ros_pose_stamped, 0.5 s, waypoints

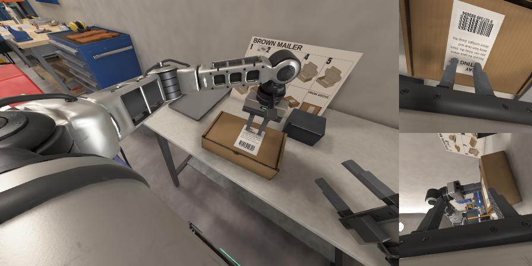R 396 -130 986, 64 77 0, 0 0 -100, 80. L 478 81 945, 0 0 -100, -10 99 0, 30. Base. Head 36 48. Camera 104 46 1281, 54 39 -74, 59 -81 0
right_pose: {position: {x: 0.3958, y: -0.1298, z: 0.9864}, orientation: {x: -0.665, y: 0.242, z: -0.242, w: 0.664}}
right_gripper: {position: 0.0796}
left_pose: {position: {x: 0.4785, y: 0.0809, z: 0.9446}, orientation: {x: -0.050, y: 0.999, z: 0.002, w: 0.002}}
left_gripper: {position: 0.0299}
base: {forward: 0.0000, left: 0.0000, turn_left: 0.000}
head: {pan: 0.628, tilt: 0.837}

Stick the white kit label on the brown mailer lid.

right_pose: {position: {x: 0.3959, y: -0.1297, z: 0.9862}, orientation: {x: -0.665, y: 0.242, z: -0.242, w: 0.663}}
left_pose: {position: {x: 0.4607, y: 0.0793, z: 0.9348}, orientation: {x: -0.051, y: 0.999, z: 0.002, w: 0.001}}
head: {pan: 0.631, tilt: 0.836}
